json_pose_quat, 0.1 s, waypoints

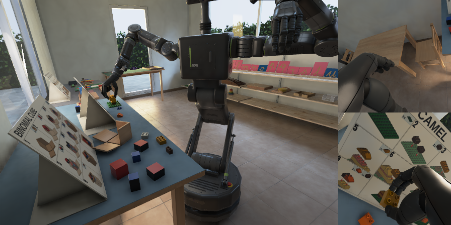R 310 -513 886, 0 0 -100, 84 -55 0, 25, tips 14 27 124, 23 68 125, 6 67 125, -10 43 56, -22 42 51. L 376 341 1128, 0 0 -100, -100 0 0, 96, tips 15 12 123, 21 -106 124, 4 -106 125, -13 -107 122, -28 -104 102. Base. Camera 1079 309 1146, -82 -45 -34, -46 89 -6
{"right": {"position": [0.310, -0.513, 0.886], "rotation": [0.000, 0.880, 0.475, -0.002], "gripper": 0.025, "thumb": [0.014, 0.027, 0.124], "index": [0.023, 0.068, 0.125], "middle": [0.006, 0.067, 0.125], "ring": [-0.010, 0.043, 0.056], "little": [-0.022, 0.042, 0.051]}, "left": {"position": [0.376, 0.341, 1.128], "rotation": [0.002, -0.707, 0.707, -0.001], "gripper": 0.096, "thumb": [0.015, 0.012, 0.123], "index": [0.021, -0.106, 0.124], "middle": [0.004, -0.106, 0.125], "ring": [-0.013, -0.107, 0.122], "little": [-0.028, -0.104, 0.102]}, "base": [0.000, 0.000, 0.000]}

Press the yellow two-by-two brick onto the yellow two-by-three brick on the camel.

{"right": {"position": [0.222, -0.604, 0.886], "rotation": [-0.001, 0.872, 0.489, -0.001], "gripper": 0.011, "thumb": [0.018, 0.062, 0.109], "index": [0.021, 0.050, 0.119], "middle": [0.005, 0.048, 0.117], "ring": [-0.010, 0.042, 0.056], "little": [-0.021, 0.042, 0.051]}, "left": {"rotation": [0.000, -0.707, 0.707, 0.000]}, "base": [0.000, 0.000, -0.001]}
